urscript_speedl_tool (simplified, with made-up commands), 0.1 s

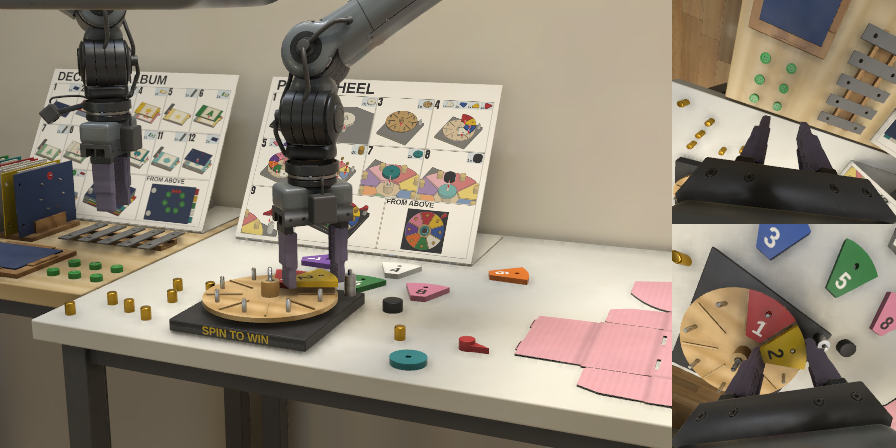R -32 367 1184, 0 100 0, 92 0 38, 57. L -340 312 1393, 0 100 0, 23 0 97, 38. Base. Camera 421, 0 24 97, 100 1 0

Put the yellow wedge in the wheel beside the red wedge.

right: speedl(in_tool([0.000, 0.000, 0.000, 0.00, 0.00, 0.00]), a=5)
right: rq_move(128)
left: speedl(in_tool([0.000, 0.000, 0.000, 0.00, 0.00, 0.00]), a=5)
left: rq_move(151)
set_base([0.000, 0.000, 0.00])
